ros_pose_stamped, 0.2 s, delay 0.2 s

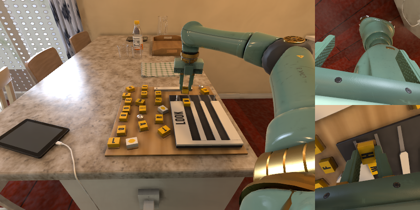R 483 -562 76, 0 1 -100, -77 -64 -1, 26. L 320 189 315, 0 0 -100, 0 -100 0, 110. Base. Head -45 36. Camera 154 -62 406, 57 -57 -59, -71 -71 0
right_pose: {position: {x: 0.4827, y: -0.5623, z: 0.0759}, orientation: {x: -0.905, y: 0.425, z: 0.000, w: 0.003}}
right_gripper: {position: 0.0259}
left_pose: {position: {x: 0.3201, y: 0.1889, z: 0.3147}, orientation: {x: -1.000, y: 0.000, z: 0.001, w: 0.001}}
left_gripper: {position: 0.1100}
base: {forward: 0.0000, left: 0.0000, turn_left: 0.000}
head: {pan: -0.785, tilt: 0.628}

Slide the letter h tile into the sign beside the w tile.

right_pose: {position: {x: 0.4812, y: -0.5620, z: 0.0643}, orientation: {x: -0.927, y: 0.375, z: 0.001, w: 0.006}}
right_gripper: {position: 0.0000}
left_pose: {position: {x: 0.3204, y: 0.1888, z: 0.3147}, orientation: {x: -1.000, y: 0.000, z: 0.001, w: 0.001}}
